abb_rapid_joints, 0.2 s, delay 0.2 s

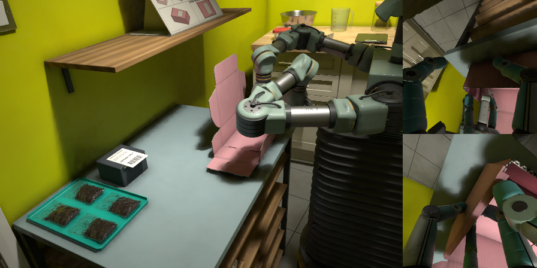R joints 105 12 -98 95 -107 100 141, 465 9 839, 0 1 -100, 1 100 1, 3, tips 0 -14 144, 6 5 141, -4 6 141. L joints 89 29 -70 141 -132 108 170, 355 29 869, 25 -36 -90, -1 93 -37, 90, tips 0 52 146, 45 -26 146, -47 -30 146. Torso joints 184. Base. Camera 87 1147 1413, 45 -75 -48, -88 -47 -8
T_ROB_R: MoveAbsJ [105.2,11.9,-98.3,95.4,-106.8,100.2,141.5], vmax, fine, tool0;
T_ROB_R: g_MoveTo 3.2;
T_ROB_R: Set_thumb [0.0,-13.7,143.8];
T_ROB_R: Set_index [5.8,5.2,140.5];
T_ROB_R: Set_middle [-4.4,5.8,140.8];
T_ROB_L: MoveAbsJ [88.9,29.4,-69.7,141.2,-131.5,107.9,170.2], vmax, fine, tool0;
T_ROB_L: g_MoveTo 90.1;
T_ROB_L: Set_thumb [0.0,51.9,146.4];
T_ROB_L: Set_index [44.8,-25.9,146.4];
T_ROB_L: Set_middle [-47.0,-29.6,145.7];
Set_torso [183.8];
Set_base [0.0,0.0,0.0];

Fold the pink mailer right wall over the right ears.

T_ROB_R: MoveAbsJ [105.0,11.8,-98.5,95.3,-106.7,100.3,141.5], vmax, fine, tool0;
T_ROB_R: g_MoveTo 18.4;
T_ROB_R: Set_thumb [1.0,10.3,128.7];
T_ROB_R: Set_index [-17.4,-10.1,119.4];
T_ROB_R: Set_middle [18.0,-10.4,118.9];
T_ROB_L: MoveAbsJ [86.8,28.7,-70.3,139.8,-132.3,109.1,168.6], vmax, fine, tool0;
T_ROB_L: g_MoveTo 75.8;
T_ROB_L: Set_thumb [0.0,52.1,146.3];
T_ROB_L: Set_index [45.0,-26.0,146.1];
T_ROB_L: Set_middle [-42.9,-19.7,147.5];
Set_torso [184.9];
Set_base [0.2,0.0,0.0];
